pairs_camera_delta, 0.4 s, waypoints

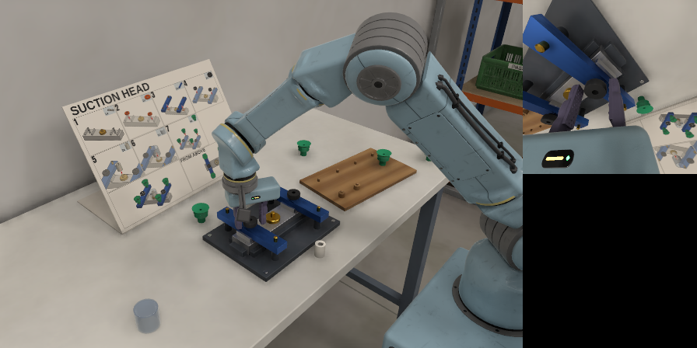R -42 99 979, 0 85 53, -95 17 -27, 40. Base. Camera 1535, 0 -85 -53

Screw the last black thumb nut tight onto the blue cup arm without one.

position x=+13 y=+6 z=-11 rotation rx=+0.0 ry=-46.5 rz=-28.9 | base forward=+0 left=+0 turn_left=+0.0
